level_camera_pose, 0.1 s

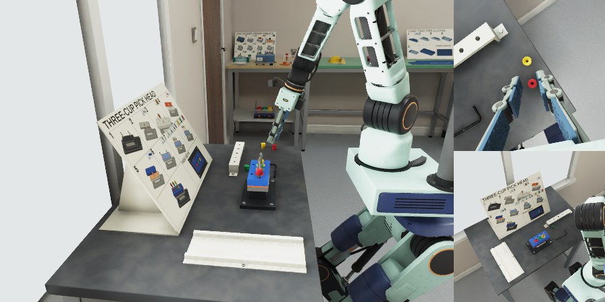R 158 410 1135, -30 94 14, 45 1 89, 28. Camera 1314, -1 38 93, 100 2 0
R540602534470594514545501589028

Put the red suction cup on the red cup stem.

R540606534470594514545501589028
